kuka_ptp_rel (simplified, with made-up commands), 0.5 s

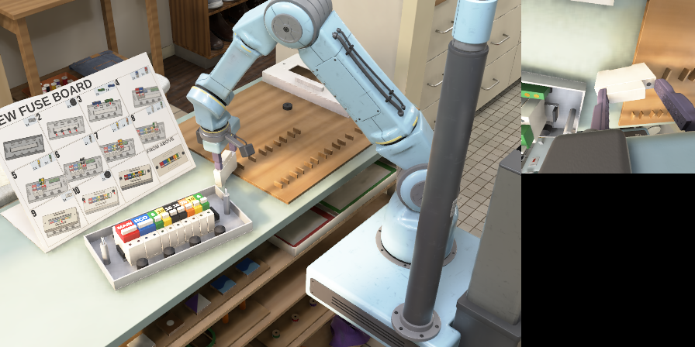R joints -34 35 -19 112 -4 40 -15, 514 134 64, 5 -12 -99, 30 -95 13, 60. Torso joints 531. Base. Camera -423 960 948, 56 -58 -59, -72 -69 -1

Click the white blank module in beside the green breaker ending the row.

PTP_REL {A1 -0.03, A2 -0.01, A3 0.01, A4 0.07, A5 0.03, A6 -0.06, A7 0.05}
GRIP(5.0)
